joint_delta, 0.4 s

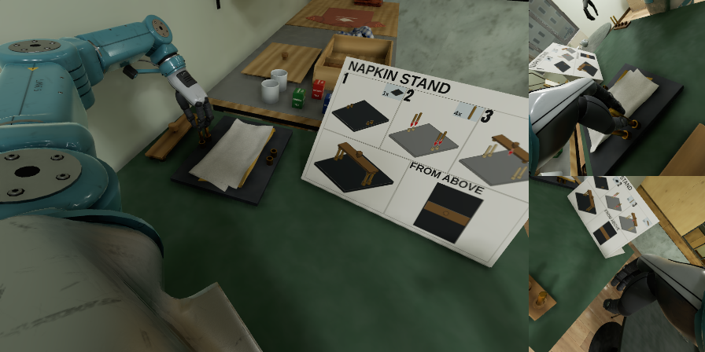R joints 52 46 -16 124 70 -97 8, 475 -228 167, 0 0 -100, 76 65 0, 30, tips 15 25 124, 21 69 126, 4 70 125. L joints 84 88 -79 54 129 -94 -104, 366 617 92, 0 0 -100, -35 94 0, 3, tips 15 -36 124, 21 -56 125, 4 -53 124. Torso joints 224. Base. Head 52 46. Camera 154 63 479, 43 55 -72, 78 -62 0

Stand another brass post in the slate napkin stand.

R500500500500500500500501t500500500m500500500 L486495493495511513488497t502491498i499508497m500501500 B500500500
